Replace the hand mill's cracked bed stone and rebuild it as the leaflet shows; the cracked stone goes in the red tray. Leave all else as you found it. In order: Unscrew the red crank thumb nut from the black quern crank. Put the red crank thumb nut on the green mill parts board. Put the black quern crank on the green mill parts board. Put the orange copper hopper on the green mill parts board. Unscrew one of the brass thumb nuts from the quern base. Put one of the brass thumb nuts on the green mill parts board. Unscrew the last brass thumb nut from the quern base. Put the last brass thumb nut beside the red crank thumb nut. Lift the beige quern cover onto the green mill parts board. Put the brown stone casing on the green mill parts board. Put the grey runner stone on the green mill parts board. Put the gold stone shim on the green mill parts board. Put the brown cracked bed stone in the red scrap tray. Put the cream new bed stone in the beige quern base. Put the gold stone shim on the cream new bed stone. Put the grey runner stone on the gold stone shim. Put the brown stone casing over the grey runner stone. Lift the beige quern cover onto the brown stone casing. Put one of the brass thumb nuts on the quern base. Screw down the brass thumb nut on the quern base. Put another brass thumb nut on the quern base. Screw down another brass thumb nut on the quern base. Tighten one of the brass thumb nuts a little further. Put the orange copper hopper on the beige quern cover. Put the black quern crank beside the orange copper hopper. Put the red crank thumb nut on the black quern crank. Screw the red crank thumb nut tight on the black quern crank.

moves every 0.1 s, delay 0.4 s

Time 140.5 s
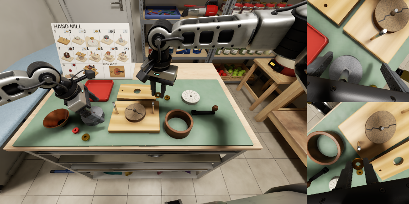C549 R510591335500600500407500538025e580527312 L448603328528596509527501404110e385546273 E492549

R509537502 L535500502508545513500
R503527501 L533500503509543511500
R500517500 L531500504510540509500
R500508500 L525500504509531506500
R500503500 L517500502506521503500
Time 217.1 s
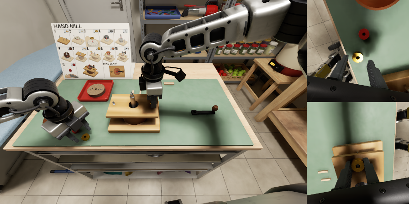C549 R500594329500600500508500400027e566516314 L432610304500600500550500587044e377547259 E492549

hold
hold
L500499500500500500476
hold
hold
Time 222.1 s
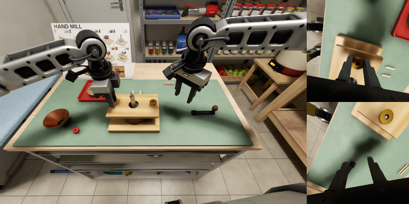C549 R528586329500600500430500571044e595522304 L461593329500600500496500600025e401544289 E492549

L500501500500504500500
L500501500500523500500
L500501500500545500500
L500501500500555500500
L500501500500557500500e498492500
L500501500500557500500
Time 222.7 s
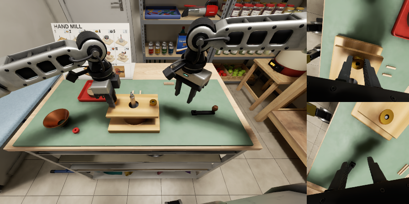C549 R528586329500600500430500571044e595522304 L461593329500600500510500599025e401544289 E492549

L500501500500557500500
L500501500500557500500
L500501500500558500500
L500501500500558500500
L500501500500557500500
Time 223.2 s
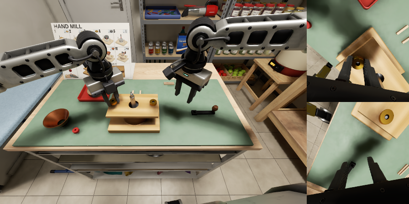C549 R528586329500600500430500571044e595522304 L461593329500600500591500541025e401541289 E492549

L500501500500557500500
L500501500500557500500
L500501500500557500500
L500501500500557500500
L500501500500557500500
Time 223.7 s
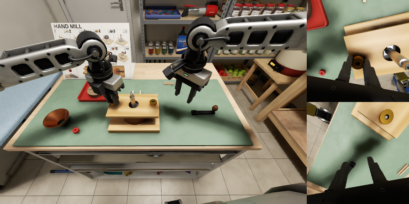C549 R528586329500600500430500571044e595522304 L461593329500600500579500439025e401540289 E492549

L500501500500557500500
L500501500500557500500
L500501500500558500500
L500501500500558500500
L500501500500557500500
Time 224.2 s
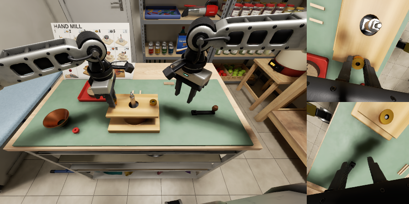C549 R528586329500600500430500571044e595522304 L461593329500600500485500401025e401539289 E492549

L500501500500557500500
L500501500500557500500e501495501
L500501500500557500500
L500501500500557500500
L500501500500557500500
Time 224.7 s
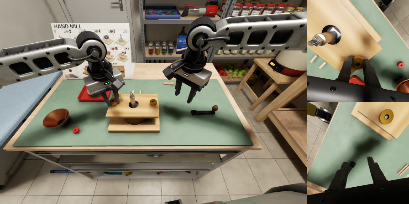C549 R528586329500600500430500571044e595522304 L461593329500600500406500466025e401538289 E492549

L500501500500553500500
L500501500500534500500
hold
L500501500500502500500
hold
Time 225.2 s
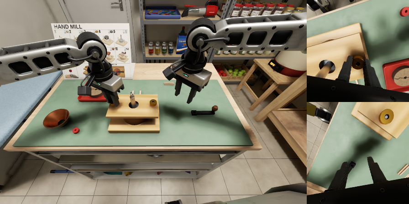C549 R528586329500600500430500571044e595522304 L461594329500600500424500564025e401537289 E492549

L500501500500496500514
L500501500500475500511
L500501500500452500500
L500499500500442500500
L500499500500440500500
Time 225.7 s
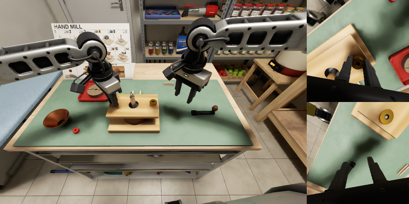C549 R528586329500600500430500571044e595522304 L461594329500600500430500571031e401537289 E492549

L500500500500440500500
L500500500500440500500
L500500500500440500500e500500500
L500500500500441500500
L500500500500441500500
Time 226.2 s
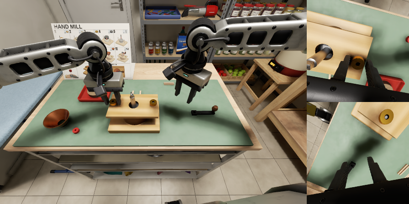C549 R528586329500600500430500571044e595522304 L461594329500600500402500478036e401538289 E492549

L500500500500440500500
L500500500500440500500
L500500500500440500500
L500500500500440500500
L500500500500440500500e501499501
